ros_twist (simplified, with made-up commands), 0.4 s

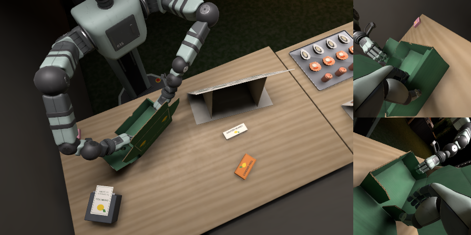R 489 -292 884, 14 1 -99, -12 99 -1, 28, tips 12 19 104, 17 60 105, 3 60 105, -10 60 102. L 428 -59 835, 4 -3 -100, -8 100 -4, 4, tips 13 -33 104, 18 -51 105, 3 -49 105, -10 -48 102. Base. Camera 818 -199 1732, -32 18 -93, 63 78 -6

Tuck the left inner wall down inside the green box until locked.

right_twist: {linear: {x: 0.008, y: 0.002, z: -0.037}, angular: {x: 0.00, y: 0.00, z: 0.02}}
right_gripper: {position: 0.029}
right_thumb: {thumb_x: 0.000, thumb_y: 0.000, thumb_z: 0.000}
right_index: {index_x: 0.000, index_y: 0.000, index_z: 0.000}
right_middle: {middle_x: 0.000, middle_y: 0.000, middle_z: 0.000}
right_ring: {ring_x: 0.000, ring_y: 0.000, ring_z: 0.000}
left_twist: {linear: {x: 0.000, y: 0.000, z: 0.000}, angular: {x: 0.00, y: 0.00, z: 0.00}}
left_gripper: {position: 0.000}
left_thumb: {thumb_x: 0.000, thumb_y: 0.000, thumb_z: 0.000}
left_index: {index_x: 0.000, index_y: 0.000, index_z: 0.000}
left_middle: {middle_x: 0.000, middle_y: 0.000, middle_z: 0.000}
left_ring: {ring_x: 0.000, ring_y: 0.000, ring_z: 0.000}
cmd_vel: {linear: {x: 0.000, y: 0.000}, angular: {z: 0.000}}
